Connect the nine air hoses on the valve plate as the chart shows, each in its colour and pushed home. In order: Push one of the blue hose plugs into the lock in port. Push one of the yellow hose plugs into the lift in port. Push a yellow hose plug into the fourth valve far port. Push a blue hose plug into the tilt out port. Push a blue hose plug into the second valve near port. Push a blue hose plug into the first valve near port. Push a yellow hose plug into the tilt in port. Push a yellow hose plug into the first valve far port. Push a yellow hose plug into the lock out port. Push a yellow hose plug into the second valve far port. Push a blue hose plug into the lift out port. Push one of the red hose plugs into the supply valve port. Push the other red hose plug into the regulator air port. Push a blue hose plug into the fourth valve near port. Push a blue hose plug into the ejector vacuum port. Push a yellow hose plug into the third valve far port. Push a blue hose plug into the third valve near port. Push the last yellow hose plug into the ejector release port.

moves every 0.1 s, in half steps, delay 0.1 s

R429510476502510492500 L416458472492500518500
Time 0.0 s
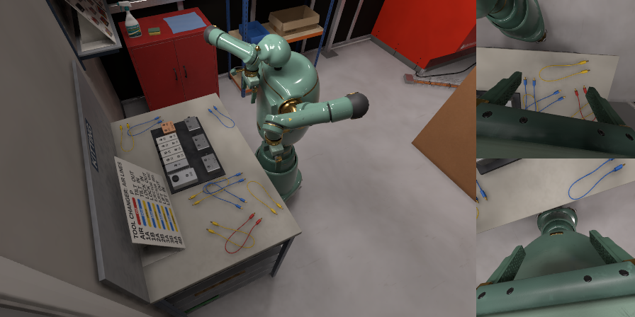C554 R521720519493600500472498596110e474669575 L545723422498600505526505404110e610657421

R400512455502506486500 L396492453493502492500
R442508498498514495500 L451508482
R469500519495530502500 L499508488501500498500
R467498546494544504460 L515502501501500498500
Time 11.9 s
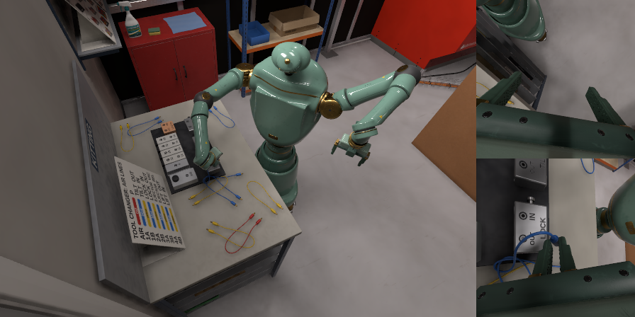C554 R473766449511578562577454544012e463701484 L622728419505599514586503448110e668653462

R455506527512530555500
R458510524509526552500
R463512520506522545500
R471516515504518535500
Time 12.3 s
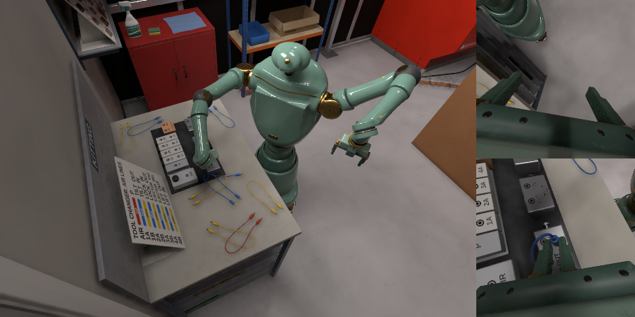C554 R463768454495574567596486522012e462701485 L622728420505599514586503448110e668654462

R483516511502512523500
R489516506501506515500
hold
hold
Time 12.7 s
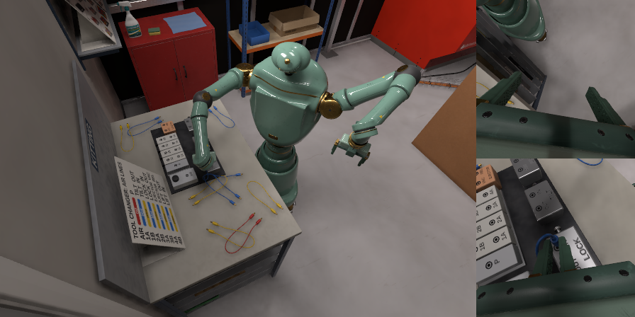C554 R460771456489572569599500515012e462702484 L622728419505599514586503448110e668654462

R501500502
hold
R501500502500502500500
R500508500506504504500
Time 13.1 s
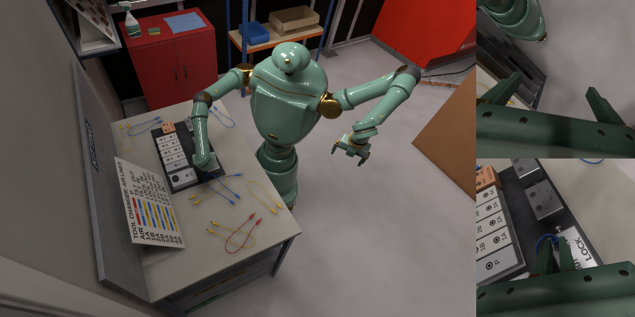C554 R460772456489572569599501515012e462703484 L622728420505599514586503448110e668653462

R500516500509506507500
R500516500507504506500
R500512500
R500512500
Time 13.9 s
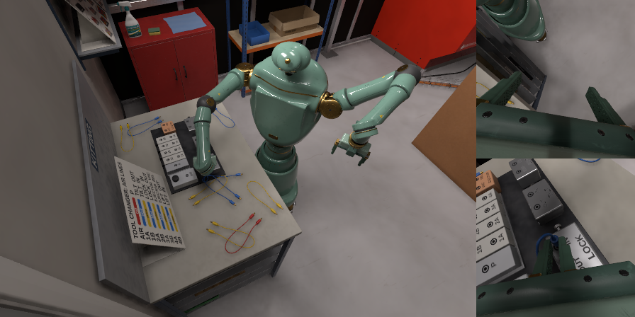C554 R460775456488568573599505512012e466707481 L623728420505599513586503448110e668653462

hold
R498502501
R498496501
R497494497
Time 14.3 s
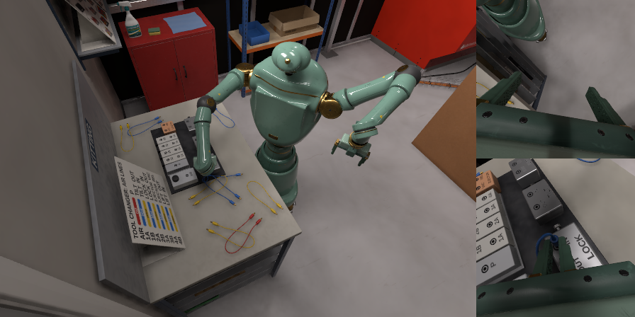C554 R460775456488568573599504512012e466706481 L622728419505599514586503448110e668654462

R498494494
hold
R500502500
R499508503
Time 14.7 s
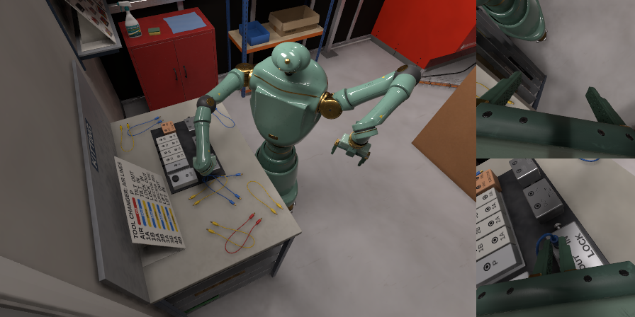C554 R459775455488568572599504512012e466706481 L623728419505599514586503448110e668653462

R501512502
R500508500
hold
hold
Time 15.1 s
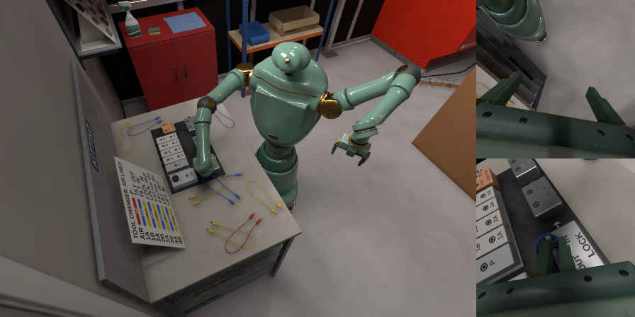C554 R460776455489568572599504512012e467707481 L623728420505599513586503448110e668653462

R498510501
R498518501
R498524501
R498524501
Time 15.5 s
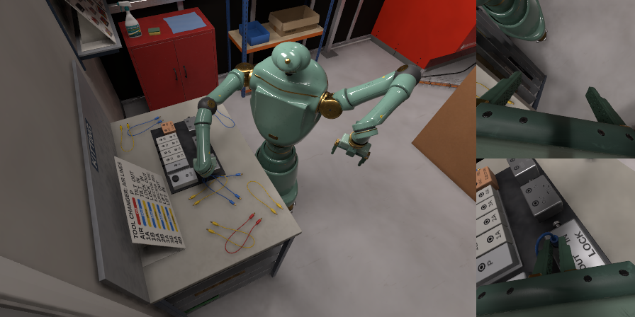C554 R460778455489568573599504512012e467709480 L623728420505599513586503448110e668653462

R498518501
R498516501498500501500
R498510501
R498506501
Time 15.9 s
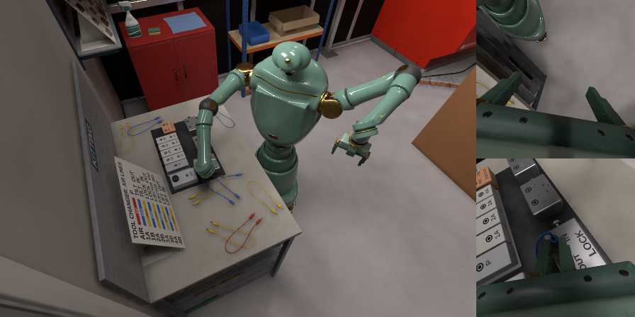C554 R460778455488567573599505512012e468710480 L623728420505599514586503448110e668654461

R498504501
hold
hold
R498500501
R498498501498500501515
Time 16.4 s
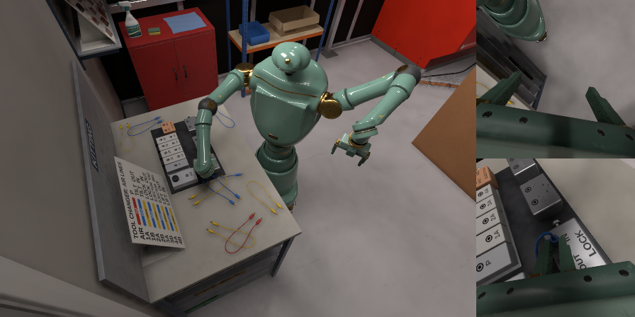C554 R460778455489568573599504512012e467709480 L623728420505599514586503448110e668654462

R498498501498500501514
hold
R500498500500500500500
hold
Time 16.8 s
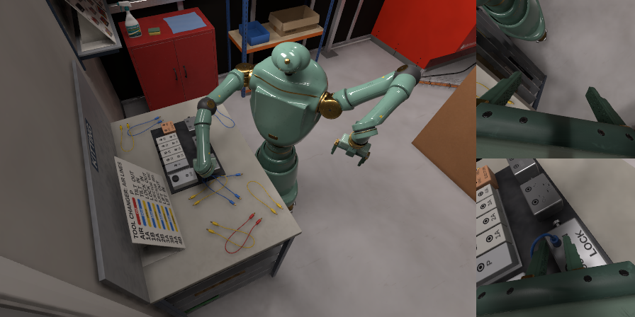C554 R459778455488568572599505512026e467709481 L622728420505599514586503448110e668654462

hold
hold
E492499
E470497
E437494
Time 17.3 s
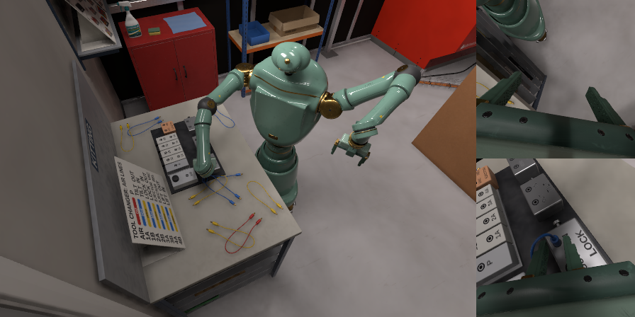C554 R459778455489568572599504512026e467709480 L622728420505599514586503448110e668653462

E403491
E376489
E362488
E363488
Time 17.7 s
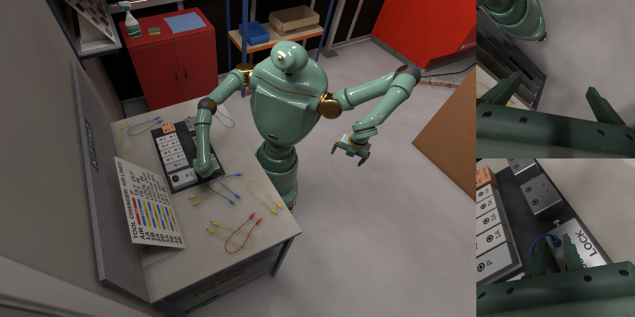C554 R459778455489568572599504512026e467709480 L622728420505599514586503448110e668653462

E380489
E411492
E448495
hold
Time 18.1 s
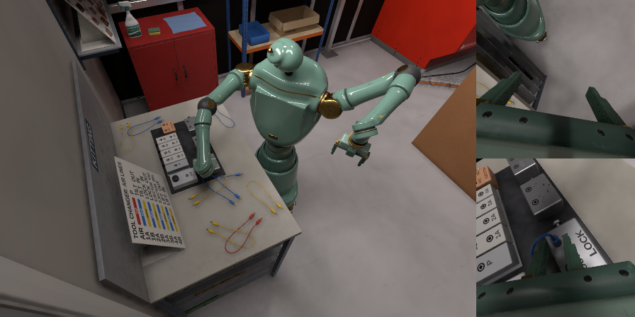C554 R459778455489568572599504512026e467709480 L622728420505599514586503448110e668653462

hold
hold
hold
hold
hold
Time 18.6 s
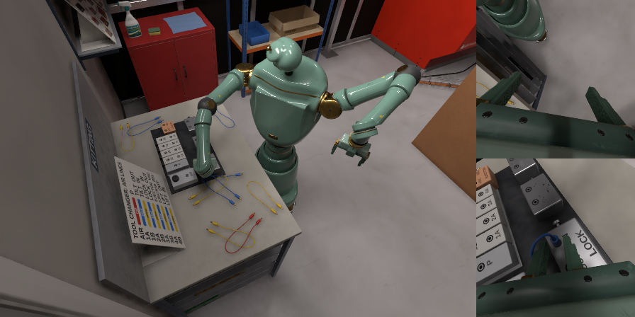C554 R459778455489568572599504512026e467709480 L622728420505599514586503448110e668653462

R504484487492500498500
R504470470484500500500e492484506
R503458445468504512500
R500458425456510525505
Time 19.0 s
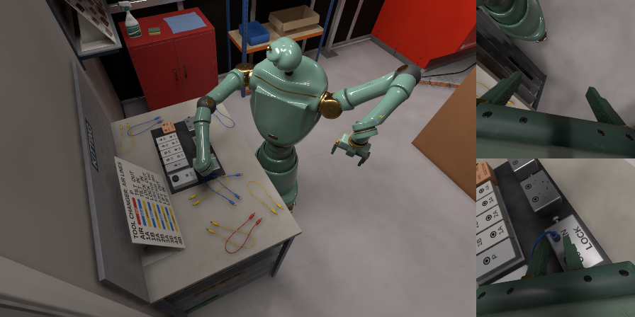C554 R460773449487576564599508510026e466706482 L622728420505599514586503448110e668653462

R494472417448516540500
R488492422444522551497
R485504427441526550500
R486506430440526546500
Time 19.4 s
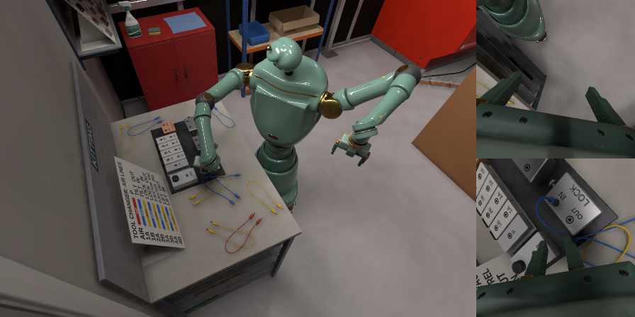C554 R458770432467588534591539487028e464703483 L622728419505599514586503448110e668653462

R486508432437528541500
R486508432434526536500
R486510432431524531500e493508504
R486514432430524527500e500498500
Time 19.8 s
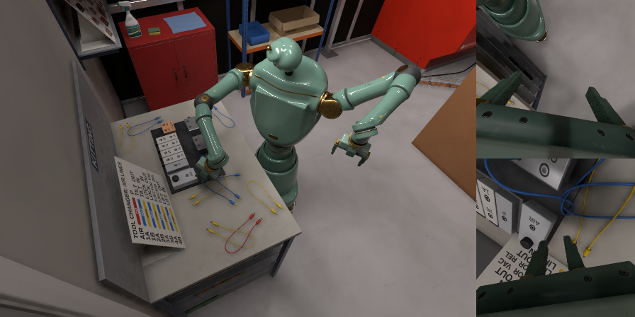C554 R455772417448585501574546450028e463706484 L622728420505599514586503448110e668653462

R486516430426522521500e502500499
R487520432425520517500e505508495
R487526434426516511500e508518492
R489534441431512508500e511530491
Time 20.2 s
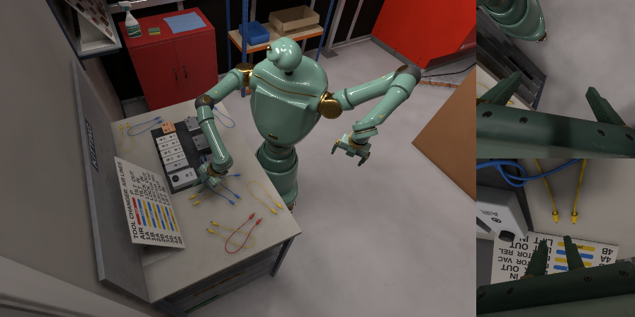C554 R453775404437572472561524424028e464706483 L622728420505599514586503448110e668653462

R491536458449508505500e513530491
R496534478470502502500e510528492
R498520491487500501500
R500510500
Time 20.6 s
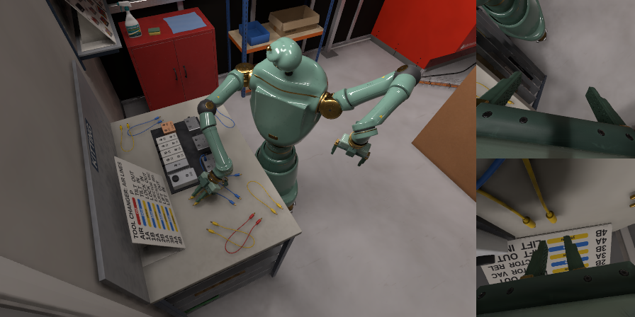C554 R452782396434559454557500418028e467713481 L622728419505599514586503448110e668653462

hold
hold
R488504491500494500500
R476508481500488500500
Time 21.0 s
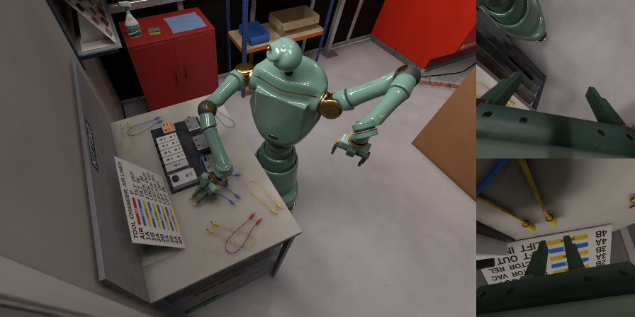C554 R451782396434559454557500418028e467713481 L622728419505599514586503448110e668653462

R469510477500486500500
R473510478500486500500
R483514485
R495518495
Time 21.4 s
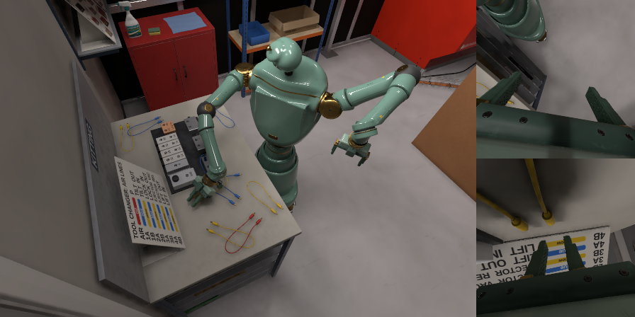C554 R446785391438559448564500423028e465717482 L622728419505599514586503448110e668654462

R502522501
R501522502
R505518505
R509508507
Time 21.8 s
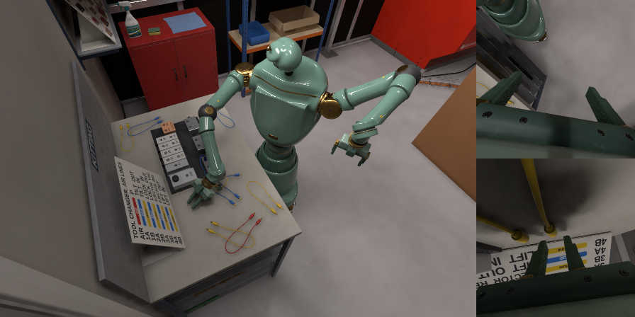C554 R446789391439559448565500424028e466720482 L622728419505599514586503448110e668654462

R517504515
R523500521
R525498521e496480501
R522500518e501478496
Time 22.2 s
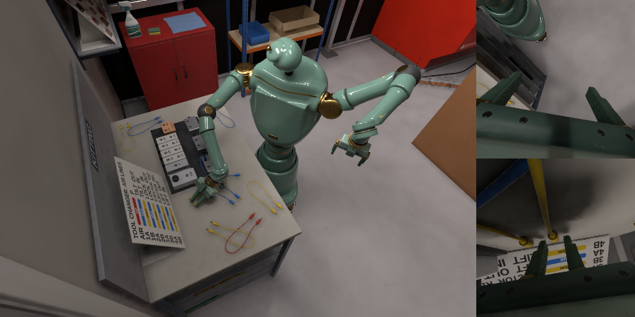C554 R450790395439559447565500424028e465719483 L622728420505599514586503448110e668653462

R517504515e501486496
R510506509e503494497
hold
R502500501
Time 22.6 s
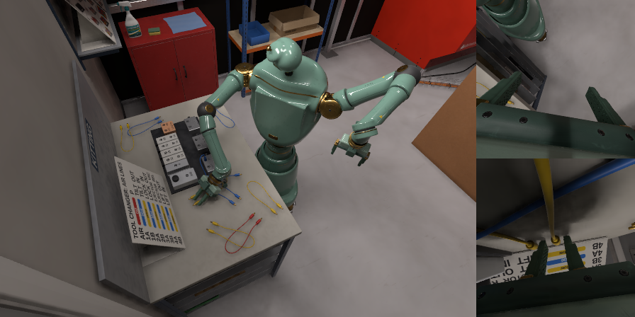C554 R452791397439559448565500424028e465717482 L622728419505599514586503448110e668654462

hold
R502500501500498500472
hold
hold
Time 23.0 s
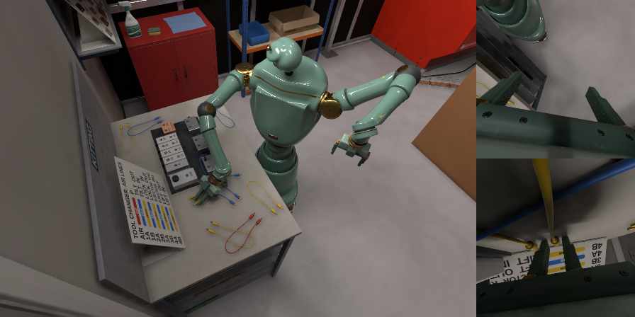C554 R453791397439559447565500424013e466717482 L622728419505599514586503448110e668653462

hold
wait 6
R502478501
R505454504
R520428518504500495500
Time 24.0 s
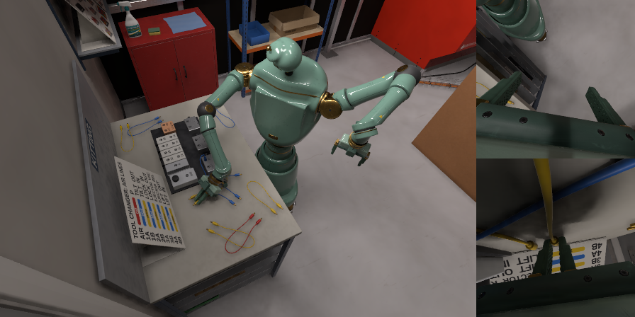C554 R453788397439559447565500424013e465713483 L622728419505599514586503448110e668653462

R540416534509500488500
R561414550515500481500
R573424559521502475500
R578430565527502470500
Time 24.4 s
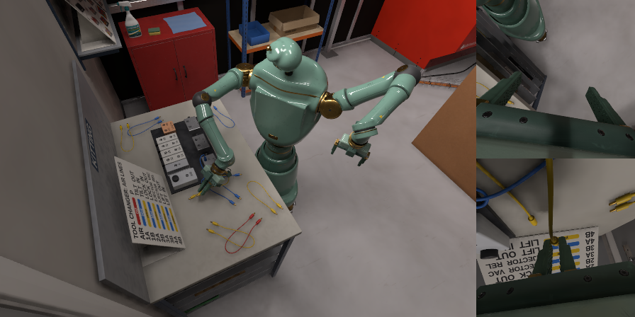C554 R462772405445568452566499424013e460698487 L622728420505599514586503448110e668653462

R579434567530500465500
R577436569532500459500e488446530
R574438572534500458500
R571440573537500456500
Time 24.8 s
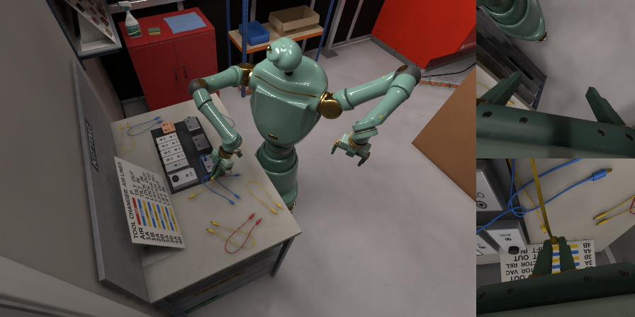C554 R478758418465588468564498424013e457686494 L622728420505599514586503448110e668654462

R569440575537500454500
R566442576540500453500
R563444580540500453500
R562444583539500455500
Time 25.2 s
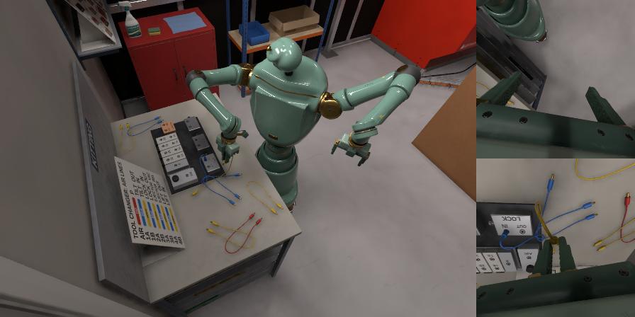C554 R491746434494600493564499423013e455683499 L622728420505599514586503448110e668654462

R561446589537500454500
R554450598537500456500
R545456608536500458500
R530466616533500461500
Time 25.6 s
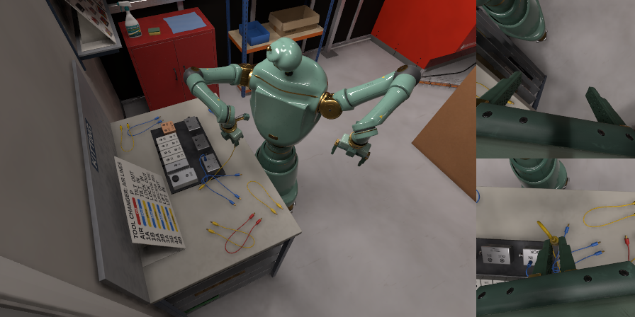C554 R502737450521597515563499422013e451683503 L622728419505599514586503448110e668654462

R516476625530500467500
R500488629524500473500
R485498629518500480500
R471506627512500487500
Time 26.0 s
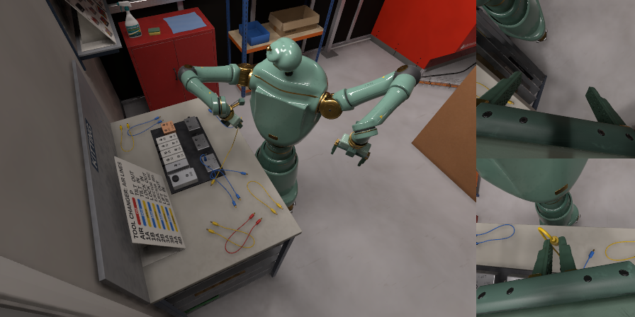C554 R505732478544583534562499422012e439691523 L622728419505599514586503448110e668654462

R462512624e474520624
R451516619504498499500
R442518615
R431520608
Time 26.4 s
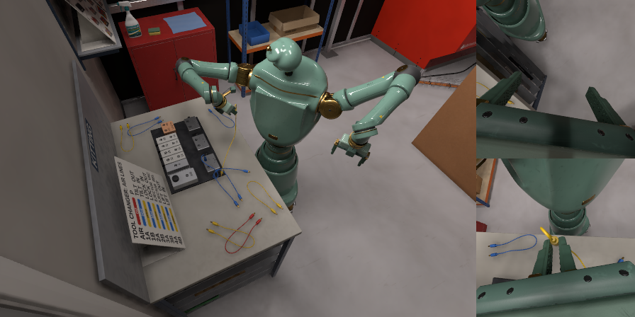C554 R496734503547580537562499422013e435697550 L622728420505599514586503448110e668654462

R424522602
R416526595
R410532585
R404538571
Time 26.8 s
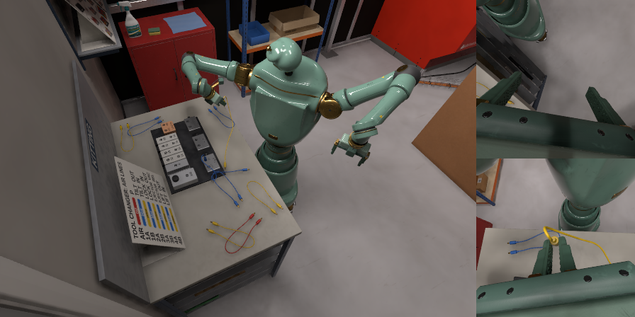C554 R480739524548580537562499422013e441707576 L622728420505599514586503448110e668654462

R398544555502500501500
R391550534
R386556514
R385560497
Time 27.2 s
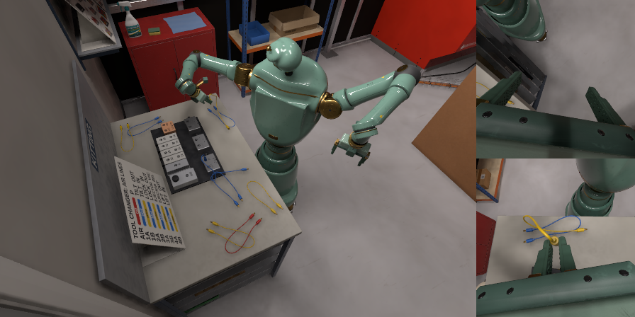C554 R461747533549579537562499422013e445711584 L622728420505599514586503448110e668654462

R388562486
R393560481
R404558480499500504500
R426556484
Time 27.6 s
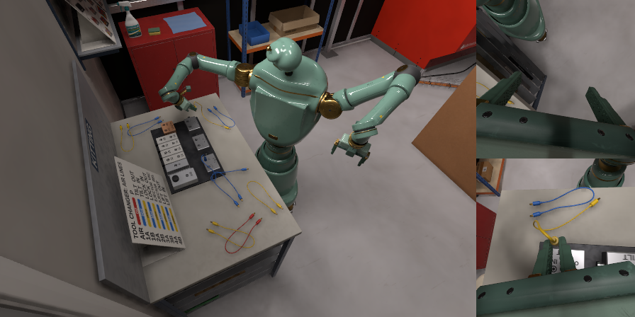C554 R436761531548579538562500422013e440710573 L622728420505599513586503448110e668654462

R451552491
R474542495
R490530499
R498516499
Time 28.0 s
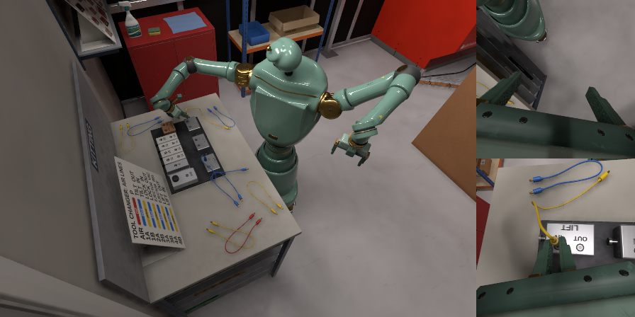C554 R427771529547579538562500422013e438711568 L622728420505599514586503448110e668654462

hold
hold
R499500502
hold
hold
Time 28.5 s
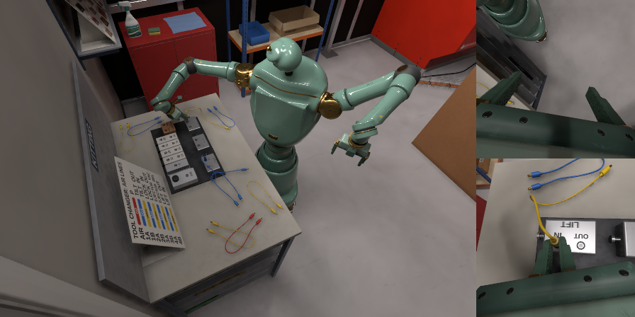C554 R427772529547580538562500422013e438711568 L622728420505599514586503448110e668654462

hold
R498498501
hold
R500500500
hold
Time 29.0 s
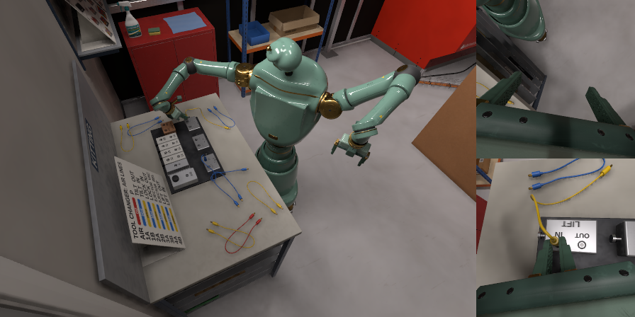C554 R427772529547580538562500422013e438711568 L622728420505599514586503448110e668654462

hold
hold
R502506501502502501500
R504514501504506501500
R504514501
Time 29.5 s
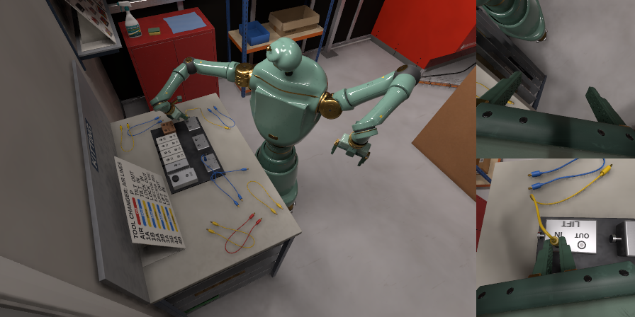C554 R427773529547580538562501422013e438711568 L622728420505599514586503448110e668654462

R502510501
R500510500
R500514500
hold
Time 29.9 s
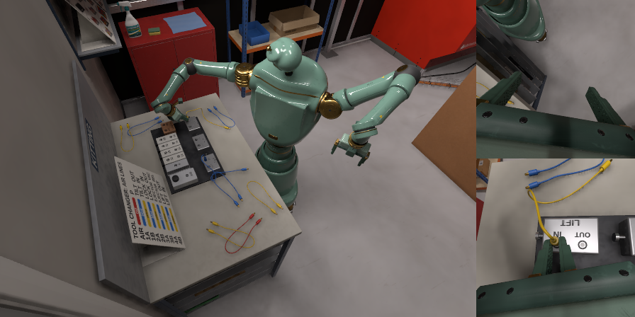C554 R427776529548579538560502420013e438712567 L622728420505599514586503448110e668654462

hold
hold
R502510501
R502518501500500500500
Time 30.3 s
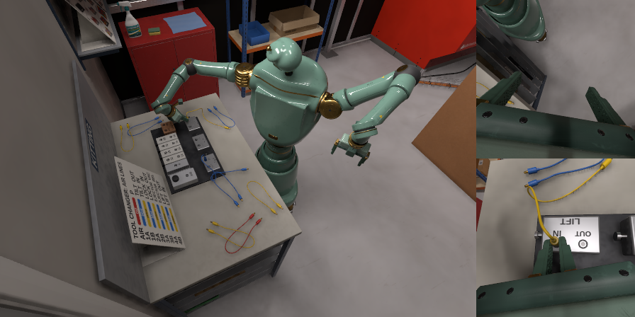C554 R427777529548579538560502420013e438712567 L622728420505599514586503448110e668654462

R502522501
R502524501
hold
hold
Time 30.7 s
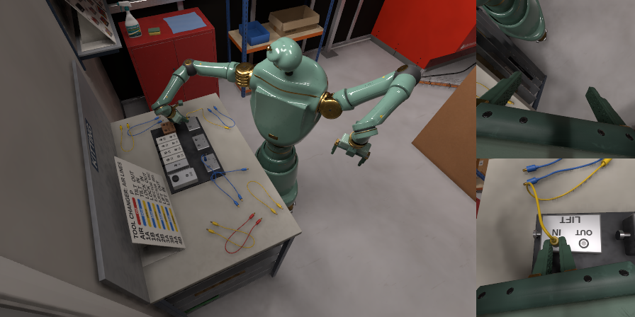C554 R427779529548579539560502420013e437713566 L623728420505599513586503448110e668654462

R502512501
R502506501
R502504501
hold
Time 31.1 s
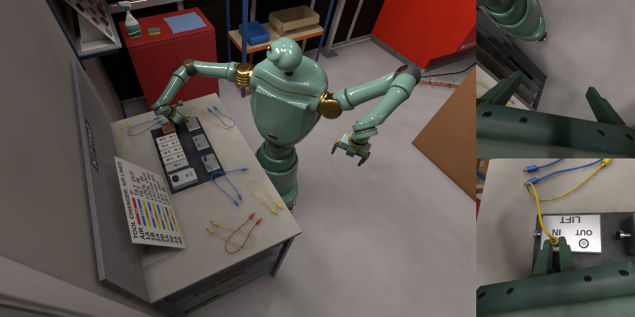C554 R427779529548579539560503420013e437713566 L623728420505599514586503448110e668654462

hold
R502500501
R502498501500500500514
hold
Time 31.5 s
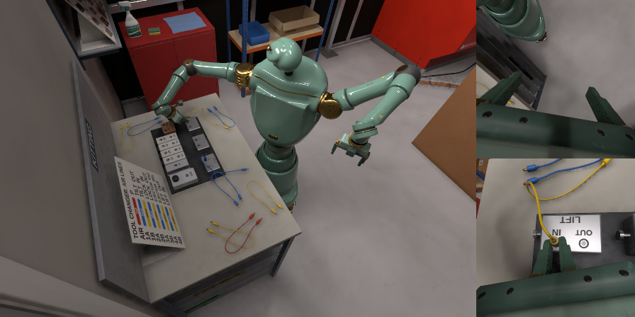C554 R427779529548579539560502420013e438713566 L622728420505599514586503449110e668654462

hold
R500498500
hold
hold
hold
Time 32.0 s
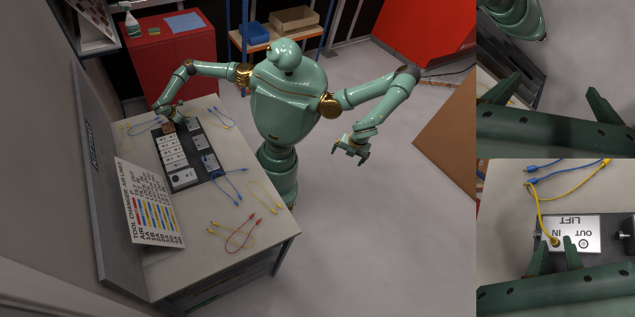C554 R427779529548579539560502420027e438713566 L622728420505599514586503448110e668654462

R491482493
R481460485
R477430479496498499500
R483408479491494495505
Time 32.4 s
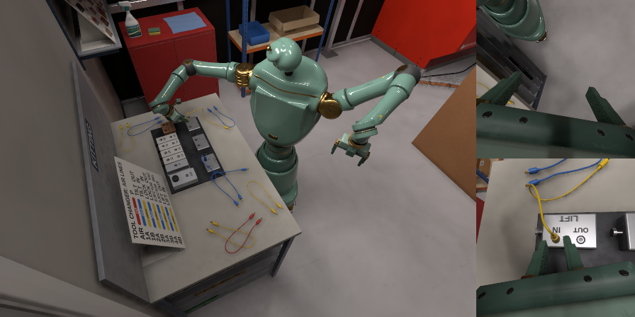C554 R424771526548579538561502421027e437711564 L622728420505599514586503448110e668654462

R516402486475478487500
R553410496457460476496
R576434504446450471500
R580456503441448471500
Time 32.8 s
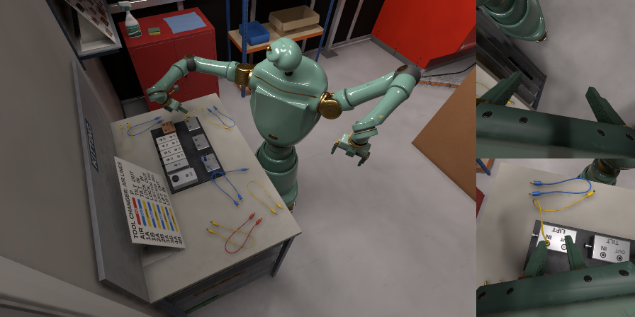C554 R430754524550581530573478436028e438707569 L622728420505599514586503448110e668654462

R578474503440450475500
R576484502440450477500
R576492502441450482500
R576498502440450486500e532524550 Le501500498
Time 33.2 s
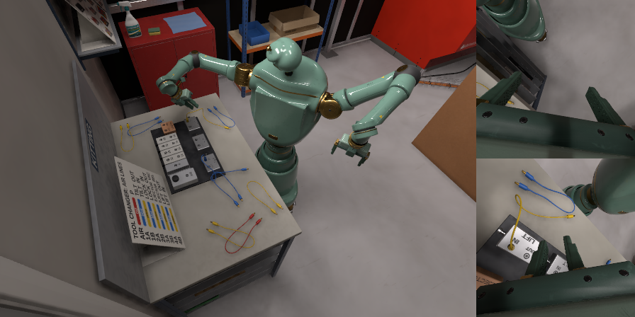C554 R448749524557581513582445488028e445710584 L622728420505599514586503448110e668654462

R574506502437452487500e536532551
R575512500437452489500e540534552
R574520502438452493500e543536549
R575526500437452497500e546536550
